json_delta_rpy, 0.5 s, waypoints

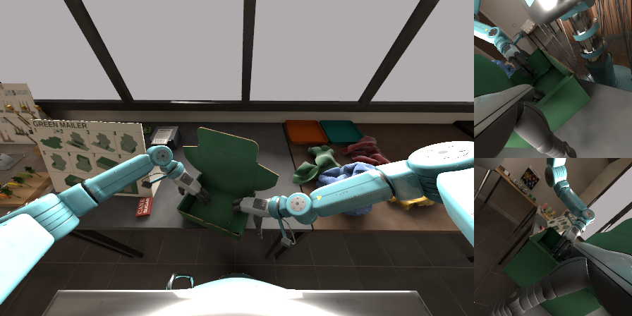R 340 -20 890, 12 29 -95, 34 89 32, 90, tips 64 -31 104, 22 74 126, 3 74 128. L 417 174 871, 4 7 -100, 34 94 8, 89, tips 15 5 124, 21 -99 125, 4 -99 125. Base. Head 0 49. Camera 117 0 1453, 66 0 -75, 0 -100 0

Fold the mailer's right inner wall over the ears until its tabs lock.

{"right": {"position": {"x": 1.0, "y": 2.9, "z": -23.6}, "rotation": {"roll": 5.1, "pitch": -1.9, "yaw": 0.0}, "grip": 0.89, "thumb": {"thumb_x": -0.1, "thumb_y": -0.1, "thumb_z": 0.0}, "index": {"index_x": 0.0, "index_y": -3.4, "index_z": 0.0}, "middle": {"middle_x": 0.0, "middle_y": -5.2, "middle_z": 0.0}}, "left": {"position": {"x": -1.6, "y": 1.3, "z": -8.6}, "rotation": {"roll": 1.7, "pitch": 0.1, "yaw": -0.1}, "grip": 0.96, "thumb": {"thumb_x": 0.0, "thumb_y": 0.4, "thumb_z": -0.1}, "index": {"index_x": 0.1, "index_y": -0.1, "index_z": 0.0}, "middle": {"middle_x": -0.9, "middle_y": -5.6, "middle_z": 0.7}}, "base": {"forward": -0.1, "left": 0.0, "turn_left": 0.0}, "head": {"pan": 0.2, "tilt": -0.1}}
